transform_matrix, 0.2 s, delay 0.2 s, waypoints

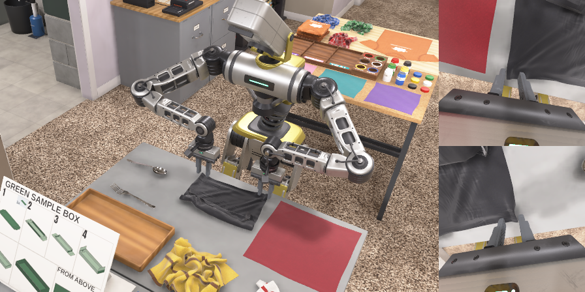R 291 -111 847, 0 0 -100, 5 -100 0, 28. L 272 141 847, 0 0 -100, 6 -100 0, 27. Base. Camera 1433 566 1952, -71 -38 -59, -50 86 5
right matrix: 0.999 0.053 0.000 0.291 0.053 -0.999 0.003 -0.111 0.000 -0.003 -1.000 0.847; gripper: 0.028
left matrix: 0.998 0.056 0.004 0.272 0.056 -0.998 0.003 0.141 0.004 -0.003 -1.000 0.847; gripper: 0.027
base: 0.000 0.000 0.000

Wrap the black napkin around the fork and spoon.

right matrix: 0.999 0.053 0.001 0.291 0.053 -0.999 0.004 -0.111 0.001 -0.004 -1.000 0.838
left matrix: 0.998 0.057 0.005 0.272 0.056 -0.998 0.003 0.142 0.005 -0.003 -1.000 0.838
base: 0.000 0.000 -0.001
